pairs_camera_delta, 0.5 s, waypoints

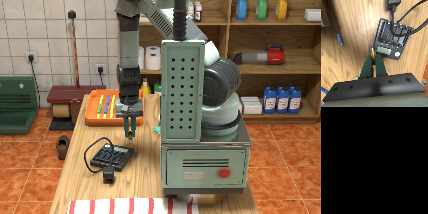R -108 92 1591, 0 91 41, -100 4 -9, 13. Camera 914, 1 -89 -46

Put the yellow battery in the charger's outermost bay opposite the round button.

position x=-32 y=+33 z=-25 rotation rx=+0.8 ry=+21.7 rz=+11.2 grip=-13
